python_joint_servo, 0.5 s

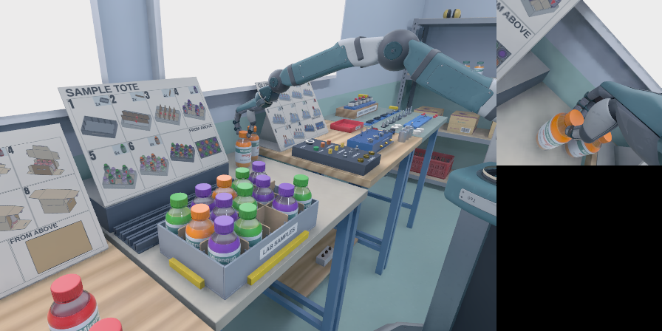R joints 64 55 58 24 0, 411 -691 105, 4 -9 -99, 43 -90 10, 28, tips 15 24 125, 21 68 126, 4 67 125. Torso joints 610. Base. Camera 888 293 412, -42 -83 -37, -90 44 3
arm.servo_j([1.121, 0.963, 1.011, 0.421, 0.001])
arm.gripper.move(0.028)
arm.move_thumb(0.015, 0.024, 0.125)
arm.move_index(0.021, 0.068, 0.126)
arm.move_middle(0.004, 0.067, 0.125)
torso.move(0.610)
base.move(0.000, 0.000, 0.000)

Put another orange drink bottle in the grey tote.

arm.servo_j([1.114, 0.887, 1.004, 0.502, 0.003])
arm.gripper.move(0.014)
arm.move_thumb(0.017, 0.046, 0.119)
arm.move_index(0.020, 0.054, 0.122)
arm.move_middle(0.005, 0.060, 0.123)
